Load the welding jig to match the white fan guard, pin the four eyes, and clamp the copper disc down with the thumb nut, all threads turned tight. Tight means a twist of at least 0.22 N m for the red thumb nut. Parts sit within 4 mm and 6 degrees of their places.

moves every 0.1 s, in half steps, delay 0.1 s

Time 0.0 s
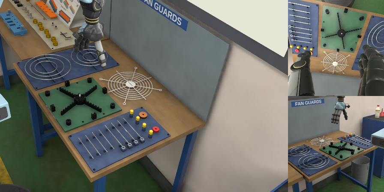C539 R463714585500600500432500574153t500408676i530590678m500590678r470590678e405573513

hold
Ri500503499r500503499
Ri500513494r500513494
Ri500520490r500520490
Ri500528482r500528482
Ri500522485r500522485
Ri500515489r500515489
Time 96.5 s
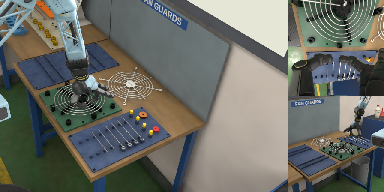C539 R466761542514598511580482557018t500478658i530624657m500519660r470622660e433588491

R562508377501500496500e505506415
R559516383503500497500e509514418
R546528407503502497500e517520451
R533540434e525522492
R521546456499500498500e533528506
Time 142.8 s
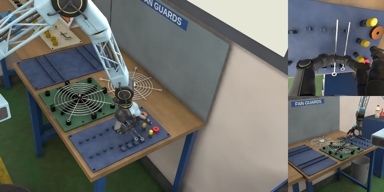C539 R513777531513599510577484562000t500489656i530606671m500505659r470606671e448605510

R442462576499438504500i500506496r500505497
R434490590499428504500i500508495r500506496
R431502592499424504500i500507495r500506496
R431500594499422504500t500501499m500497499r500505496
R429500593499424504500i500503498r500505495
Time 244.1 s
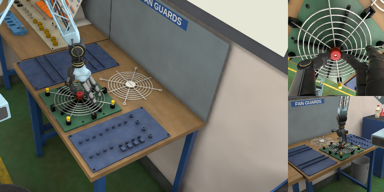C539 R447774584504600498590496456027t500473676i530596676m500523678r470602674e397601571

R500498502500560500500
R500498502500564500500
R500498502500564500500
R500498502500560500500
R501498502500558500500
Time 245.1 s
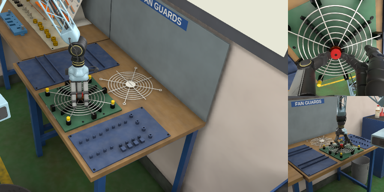C539 R446774584500600496513496401027t500473675i530595676m500523678r470601674e383608583

R504498501500558500500
R502498500500558500500
R504500499500556500500
R507500498500550500500
R509498496500540500500
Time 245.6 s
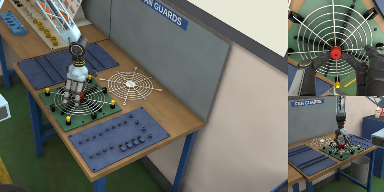C539 R446774585498600496467496406026t500474675i530595676m500523678r470601674e378612587

R507498496500528498500e489512510
R505500497500518500500
R503500497
hold
hold
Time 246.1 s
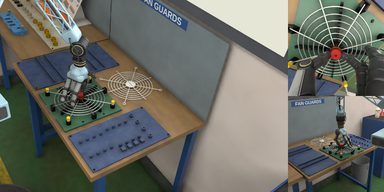C539 R446774585498600497454496411027t500474675i530595676m500523678r470601674e377614589

R503500497500514498500
R503500497500524500500
R503500497500524500500
R503500497500516500500
Rt500521492m500465484
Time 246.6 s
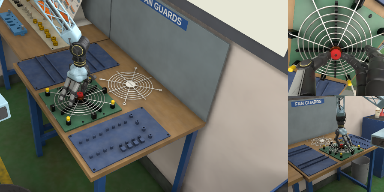C539 R446774585497600497443496418027t500474675i530595676m500523678r470601674e376615590

R505500495500504500500
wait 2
Rt500516495m500473489r500505497
R505502495t500506498m500491497r500502499
R505500495t500499500m500501500r500501500
Rr500499500
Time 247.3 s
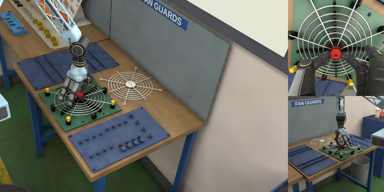C539 R446774585497600497442496419029t500473675i530595676m500525678r470603674e376615590

R503498495t500499500
Rt500499500m500499500r500498501
R501496496t500497500i500505497m500503500r500501500
R501492496t500493500i500513493m500507500r500509495
R500476498t500488500i500517491m500512499r500514491
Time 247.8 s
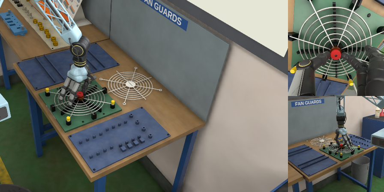C539 R447774584498600497441496419034t500470676i530597675m500527678r470602674e376614589

R499456498t500487500i500516490m500512500r500518487
R504422493t500488500i500515489m500511500r500513490
R512398478t500489500i500513490m500510500r500506495
R527392451500500500500t500488500m500511500r500505496e477438451
R540406423t500488500i500506496m500512500r500505496
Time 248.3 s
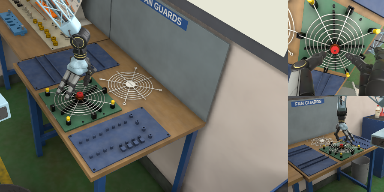C539 R448757582498600498441497419066t500454676i530621660m500543678r470618663e370602581

R554426400500500498500t500487500m500512500r500508493
R561440390502500499500t500487500m500512500r500505496
R562450384t500487500m500512500
R561452388500500498500t500487500i500502498m500512500r500501499
R556458401t500487500m500512500
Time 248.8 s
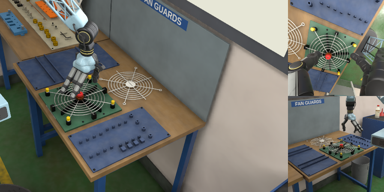C539 R462739556499600500442499419101t500437676i530623659m500561678r470623658e380590566

R546462415500500498500t500488500m500512500
R534474439t500488500m500512500
R521484460t500487500m500511500e515498491
R509492482t500486499m500511499
Rt500490500m500511499
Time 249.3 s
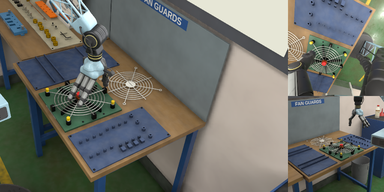C539 R471732539500600500442500419137t500419676i530623659m500579679r470623659e386588560

Rt500492500m500510500
Rm500507500
Rt500497500
Rt500498500
hold
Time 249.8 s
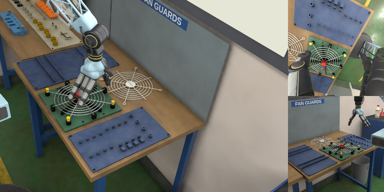C539 R471732539500600500442500419153t500409676i530623659m500591678r470623659e386588560

hold
hold
hold
hold
hold
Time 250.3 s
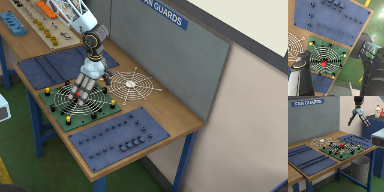C539 R471732539500600500442500419153t500407676i530623659m500591678r470623659e386588560

hold
hold
hold
hold
hold
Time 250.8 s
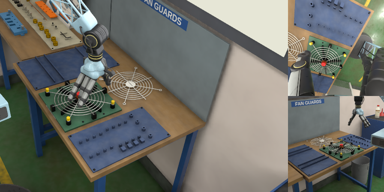C539 R471732539500600500442500419153t500407676i530623659m500591678r470623659e386588560

done
